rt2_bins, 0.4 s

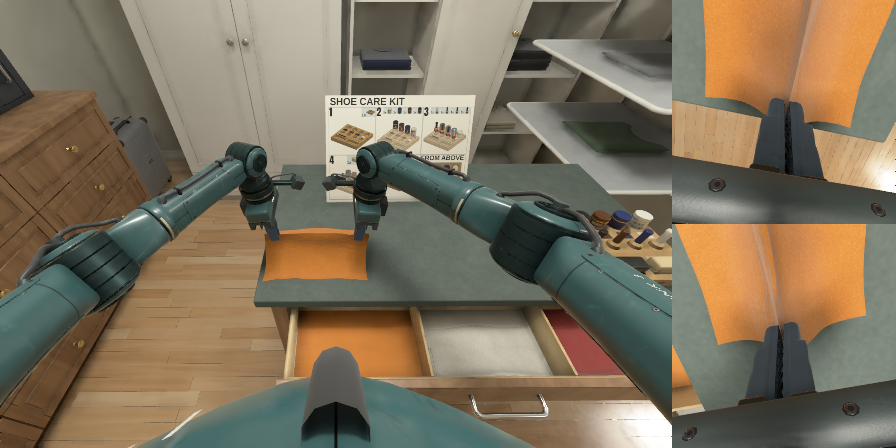R 589 -55 913, 0 10 -99, 100 1 0, 2. L 590 148 913, 0 -10 -99, -100 -1 0, 2. Base. Head 0 45. Camera 111 0 1427, 71 0 -71, 0 -100 0

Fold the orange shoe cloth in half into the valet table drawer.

0 120 128 162 128 128 128 255 119 128 161 128 128 128 255 128 128 128 128 128
